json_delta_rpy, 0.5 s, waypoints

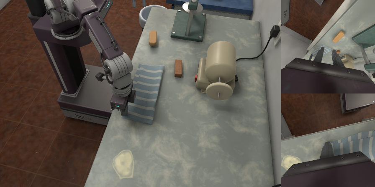R 423 -512 18, 1 1 -100, -1 100 1, 0. L 366 -50 184, 26 -51 -82, 89 45 0, 33. Camera 597 -946 772, -14 57 -81, 97 24 0

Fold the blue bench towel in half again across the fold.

{"right": {"position": {"x": 28.1, "y": -0.3, "z": 30.7}, "rotation": {"roll": 0.5, "pitch": -1.7, "yaw": 0.0}, "grip": 0.46}, "left": {"position": {"x": 0.1, "y": -0.2, "z": 0.0}}}
